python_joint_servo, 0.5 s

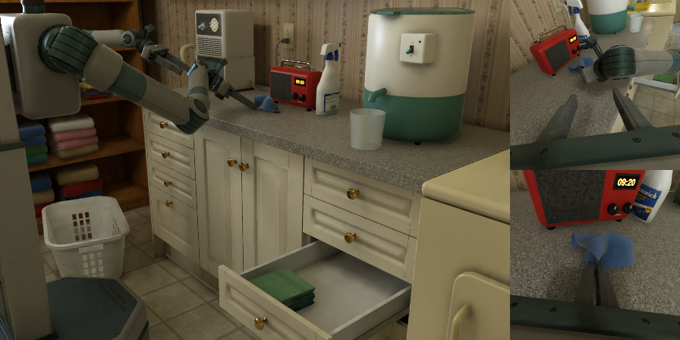R joints 55 3 -52 79 -11 -96 69, 827 -80 449, 73 -39 -56, -47 -88 0, 6. L joints 83 60 -83 118 88 -30 -1, 643 139 588, 47 -75 -47, -85 -53 0, 70. Torso joints 679. Camera -418 -1630 853, 59 74 -32, 78 -63 -1
right.servo_j([0.959, 0.048, -0.916, 1.384, -0.184, -1.682, 1.206])
right.gripper.move(0.006)
left.servo_j([1.446, 1.054, -1.450, 2.060, 1.538, -0.526, -0.023])
left.gripper.move(0.070)
torso.move(0.679)

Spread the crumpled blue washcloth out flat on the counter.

right.servo_j([0.958, 0.048, -0.916, 1.384, -0.184, -1.682, 1.205])
right.gripper.move(0.000)
